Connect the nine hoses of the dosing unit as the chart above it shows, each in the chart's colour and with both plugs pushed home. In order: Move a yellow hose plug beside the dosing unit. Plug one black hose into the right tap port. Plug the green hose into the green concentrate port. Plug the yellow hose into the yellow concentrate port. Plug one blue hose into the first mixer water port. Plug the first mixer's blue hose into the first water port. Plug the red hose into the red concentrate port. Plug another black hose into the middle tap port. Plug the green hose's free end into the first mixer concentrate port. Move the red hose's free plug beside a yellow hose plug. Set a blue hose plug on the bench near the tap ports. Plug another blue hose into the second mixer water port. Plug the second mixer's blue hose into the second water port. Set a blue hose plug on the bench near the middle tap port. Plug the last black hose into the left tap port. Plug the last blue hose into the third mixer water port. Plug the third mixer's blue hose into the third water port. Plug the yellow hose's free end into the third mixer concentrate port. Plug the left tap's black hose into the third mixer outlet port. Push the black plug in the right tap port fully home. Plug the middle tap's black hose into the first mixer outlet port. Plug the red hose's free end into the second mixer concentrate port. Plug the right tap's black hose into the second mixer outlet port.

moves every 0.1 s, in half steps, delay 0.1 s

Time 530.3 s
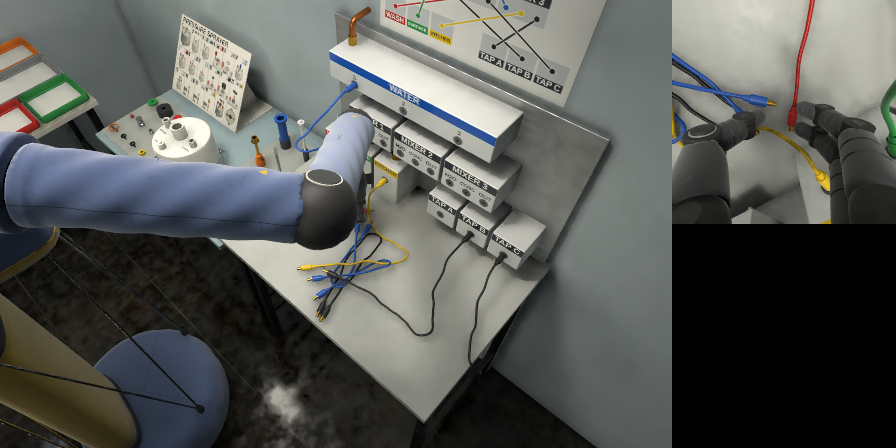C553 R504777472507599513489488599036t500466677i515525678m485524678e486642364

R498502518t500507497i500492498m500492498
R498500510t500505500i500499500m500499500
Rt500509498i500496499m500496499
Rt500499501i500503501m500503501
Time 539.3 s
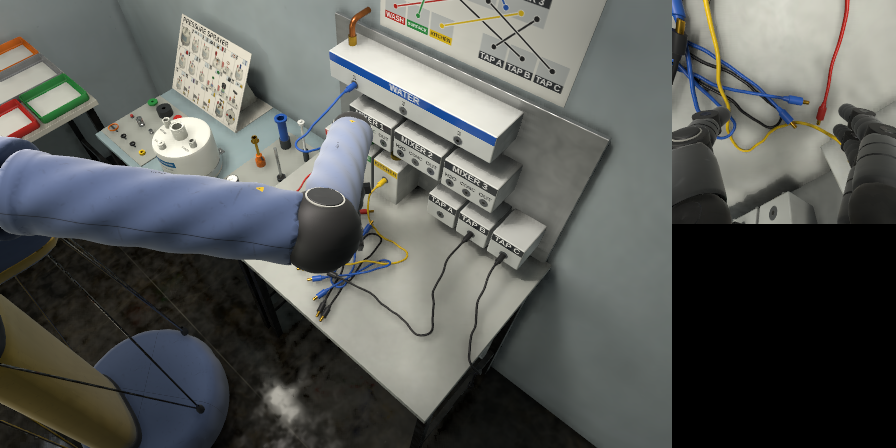C553 R503769456509599508496492600138t500419677i515580678m485579678e487637351

Rt500506500i500489500m500489500
Rt500505500i500489500m500489500
Rt500505500i500489500m500489500
Rt500507500i500489500m500489500
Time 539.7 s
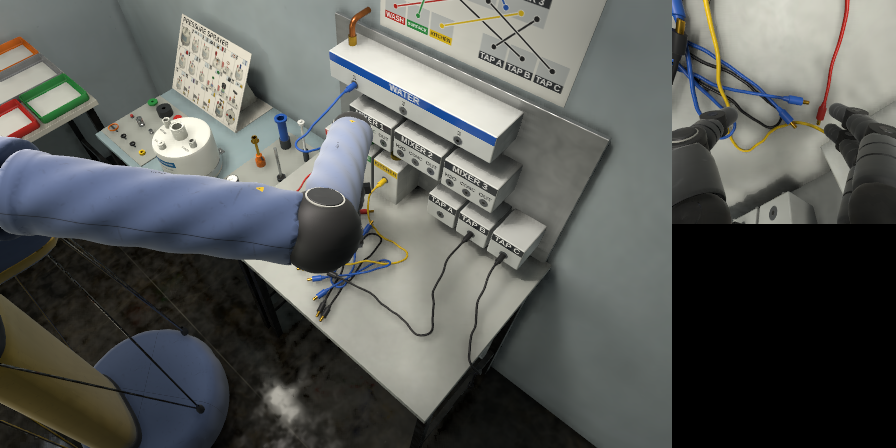C553 R503769456509599508496492600117t500428677i515567678m485566678e487637351

Rt500508500i500489500m500489500
Rt500508500i500489500m500489500
Rt500509500i500488500m500489500
Rt500509500i500488496m500488495
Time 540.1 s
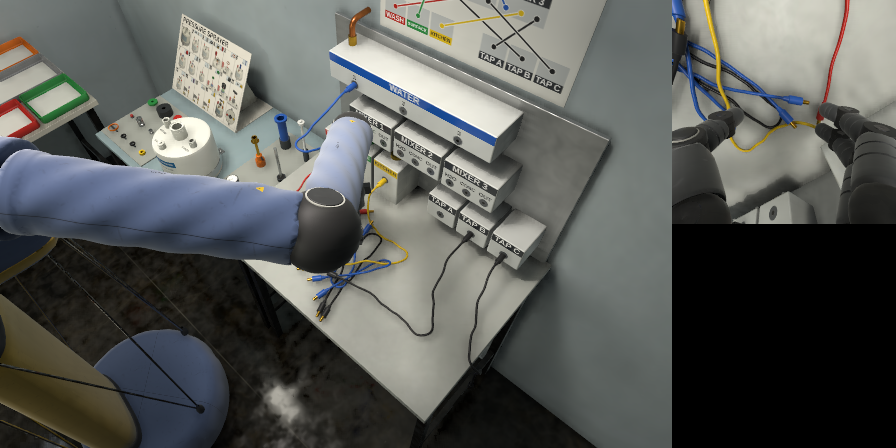C553 R503769456509599508496492600094t500436677i515554678m485553678e487637351

Rt500509500i500488490m500488490
Rt500509500i500488484m500487483
Rt500509499i500489486m500489486
Rt500511492i500490491m500490492
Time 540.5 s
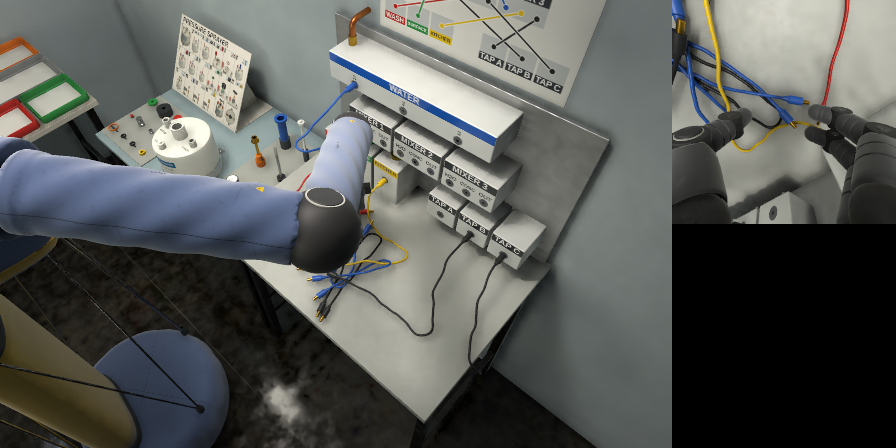C553 R503769456509599508496492600066t500448677i515537666m485536665e487637351

Rt500512487i500490497m500490498
Rt500512483i500494499m500494499
Rt500511489i500495500m500495500
Rt500509494i500495500m500495500
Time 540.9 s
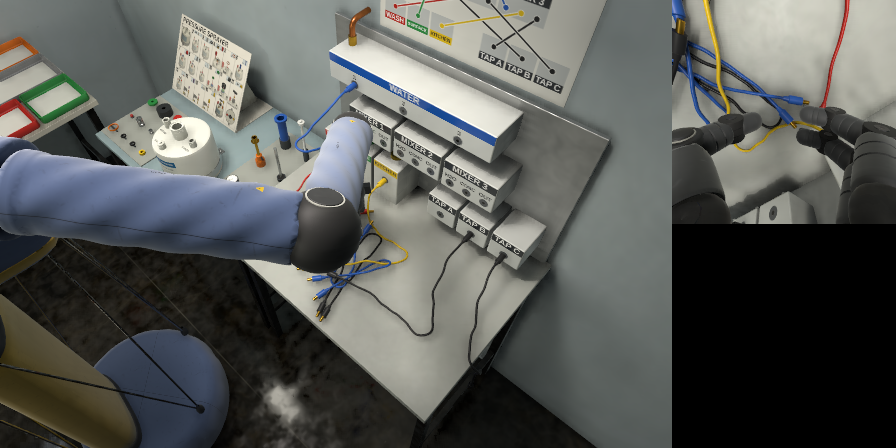C553 R503769456509599508496492600041t500463662i515527660m485526660e487637351

Rt500507499i500495500
Rt500505500
Rt500505500
Rm500499499
